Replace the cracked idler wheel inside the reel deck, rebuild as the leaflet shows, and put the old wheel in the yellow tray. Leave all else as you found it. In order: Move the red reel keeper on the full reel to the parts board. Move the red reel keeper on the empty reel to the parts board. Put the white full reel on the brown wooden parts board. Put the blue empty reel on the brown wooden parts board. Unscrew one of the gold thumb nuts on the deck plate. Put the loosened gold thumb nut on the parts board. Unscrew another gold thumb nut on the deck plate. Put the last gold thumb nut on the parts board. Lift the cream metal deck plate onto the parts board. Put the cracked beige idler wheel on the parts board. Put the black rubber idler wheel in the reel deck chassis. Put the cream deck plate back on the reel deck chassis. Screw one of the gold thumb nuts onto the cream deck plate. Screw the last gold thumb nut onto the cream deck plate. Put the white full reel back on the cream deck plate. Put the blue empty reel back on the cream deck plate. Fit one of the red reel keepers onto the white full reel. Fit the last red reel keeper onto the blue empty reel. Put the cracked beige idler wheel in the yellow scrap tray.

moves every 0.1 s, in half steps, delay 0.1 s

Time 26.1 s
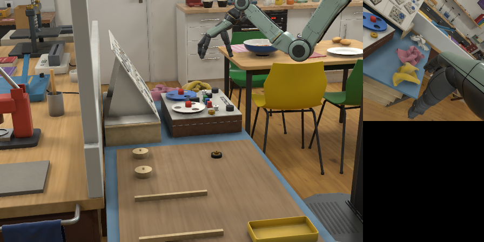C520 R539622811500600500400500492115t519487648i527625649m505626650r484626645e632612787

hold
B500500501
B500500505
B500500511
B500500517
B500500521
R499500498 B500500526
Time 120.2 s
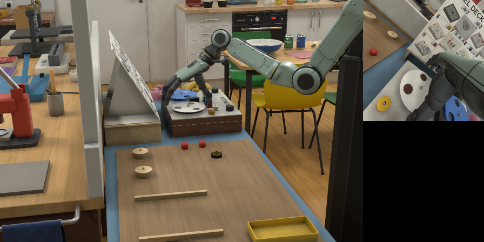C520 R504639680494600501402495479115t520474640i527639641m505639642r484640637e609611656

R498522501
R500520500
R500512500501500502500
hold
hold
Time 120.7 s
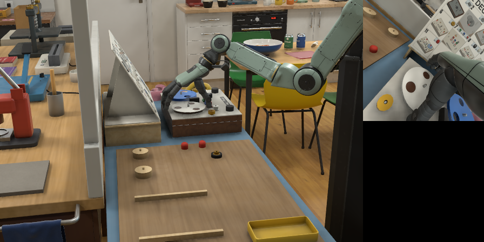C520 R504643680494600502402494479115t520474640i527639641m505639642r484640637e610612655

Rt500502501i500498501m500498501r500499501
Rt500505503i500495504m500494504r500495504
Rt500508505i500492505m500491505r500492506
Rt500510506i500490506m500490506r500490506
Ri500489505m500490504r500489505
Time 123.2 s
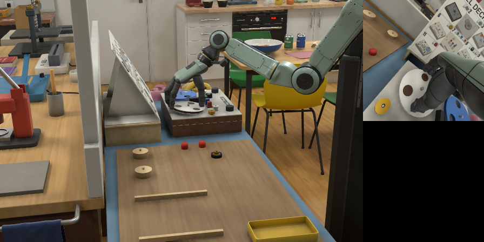C520 R502639680496600502402497479088t517505649i528612652m505613650r484609646e607610656

R510496503499500498500t503523501i499477498m500485499r500497500
R510500503t503517499i500485498m500489499
Rr500497500
Rt499483499i500491499m500487500r500488499
Rt499486498i499494499m500489500r500493499
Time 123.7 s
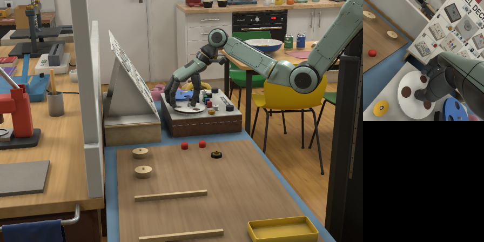C520 R502638680496600502402496479060t520525650i528601650m505606650r484602646e607610656

Rt499485498i499498499m500491499r499500500
Rt500494499i500503500
R503500500t500493500i500508501m501491499r500507500
R496498495t500492500i500510500m501494499r500508500
R503498498502502496500t500490500i500511500m501499499r500510500
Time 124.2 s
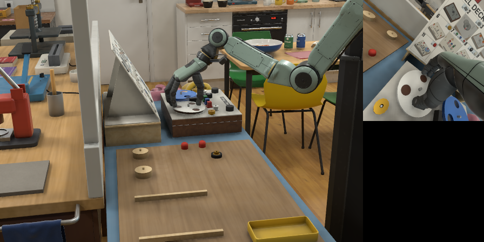C520 R502638680496600502402497479079t519507649i527605650m505607650r484606646e607610656

R518500504507502492500i500507500m501499499r500504500
R521502504508500494500t501499500i500501500
Rt501498500i500502500m500497500r500502500
Rt500495500i500505500m500498500r500507500
Rt500491500i500509500m500501500r500510500
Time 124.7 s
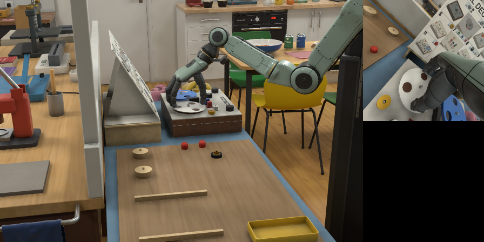C520 R505638680499600506402501480097t520499649i527614650m505616650r484614646e607610655

Rt500490499i500509500m501505500r500510500
Rt500490498i500510498m501510499r500510499
Rt500490496i500509496m500513497r500510497
Rt500489495i500510495m499513496r500511495
Rt500489494i500510494m499510495r500510494
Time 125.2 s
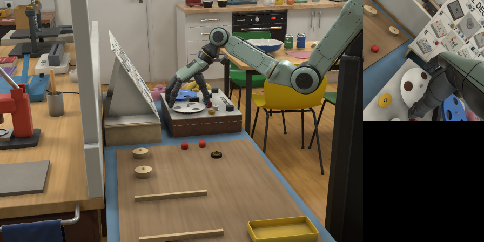C520 R505638681500600506402501480115t520483645i527629647m505631647r483631643e607610655

Rt500493496m500506496
hold
hold
hold
R501510502
R501518502
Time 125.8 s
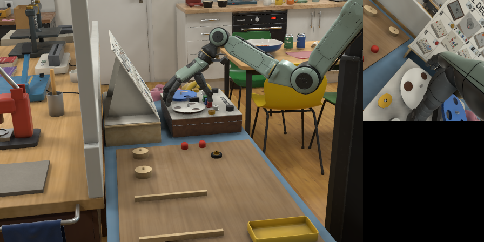C520 R505638681500600506402501480115t520476641i527636642m505637643r483637639e607610655

R503522500
R503520500
hold
R500502500
Rt500502501i500499501m500499501r500499501
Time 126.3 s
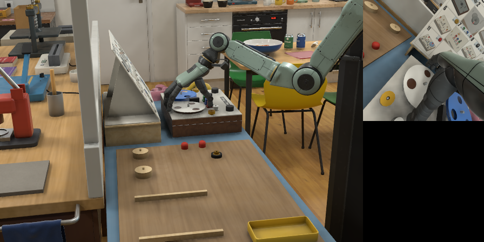C520 R505643681500600506402501480115t520476641i527636642m505637643r483637639e609611655

R500500500t500505503i500496503m500495503r500496503
Rt500505503i500495503m500495503r500495503
Ri500494503m500495503r500495503
Rt500503502i500496502m500497502r500496502
Rt500501500i500499500m499500500
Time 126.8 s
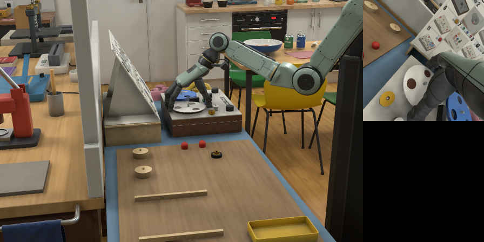C520 R505643681500600506402501480115t520481644i527630646m505631647r484631643e609611655

Rt500507502i500497501m500499500
Rt500501501i500500501m500499501
Rt500503501i500499501m500498501
Rt500508502i500495502m500496501r500499501
Rt500499499i500499500m500499500r500500501
R506500501t500496499m500501500
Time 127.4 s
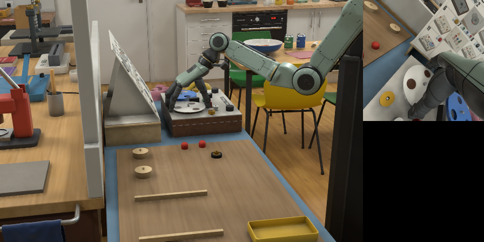C520 R505643681500600506402501480115t520488647i527628648m505628648r484630644e609611655

R508500501t500495499
R507504502t500498500m500501500
R504506502r500500499
hold
R503504500499500498500m500499500
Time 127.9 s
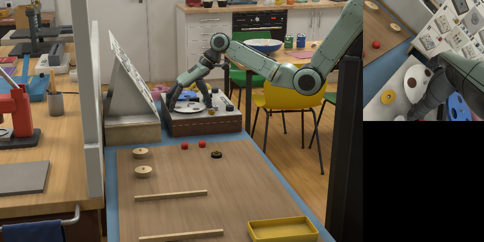C520 R506643681499600506402501480115t519483646i528631646m505631648r484630644e609612655

Ri500497501
Rm501498501
Ri499496502
R500506500500500500500
R499510498500500503500i499495502
Rm500499500
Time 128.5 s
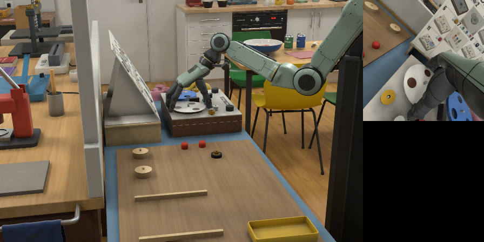C520 R506643681498600505402499480115t520483646i527630647m505629648r484630643e610612654

Ri500496501
hold
Rt500501500
Rt500504502i500498501m500499501r500499501
R500504500t500507503i500499500m500496502r500496502
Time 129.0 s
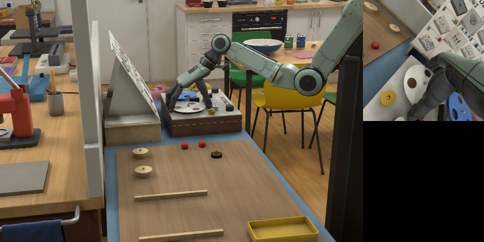C520 R506644681497600505402498480115t519483646i527629647m505629648r484630643e610612654

R500502500t500510503i500499500m500492502r500492502
Rt500512502m500501500r500490501
Rt500507502i500496502m500499500r500497501
Rt500518505i500488504m500495501
Rt500528505i499481505m500489501r500499501
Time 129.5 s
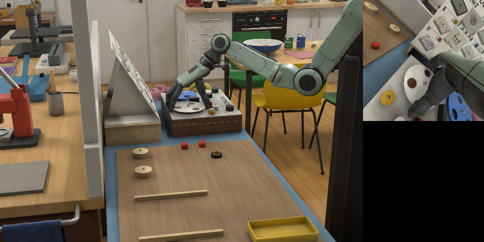C520 R506643681498600505402499480115t520488648i528629647m505628649r483624645e610612655

Rt500532505i499480505r501495501
Rt500532505i499480505m501488502
hold
R500502500498500501500i498480505
R500498500497500500500
R501494502497500500500
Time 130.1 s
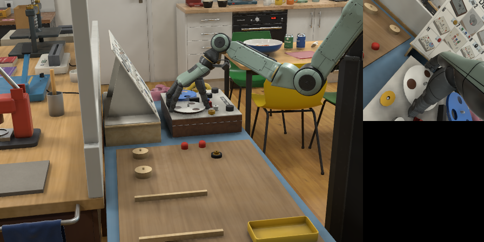C520 R505643681498600504402499480115t520489648i528626649m505626650r484622646e609611655

R501492502497500500500
R501492504497500500500
R502492506497500500500t498529504i498483504r500495501
R504496505497500500500t500526502i499485503m500492500r500497500
R506496505t501521501i499483504m500489501
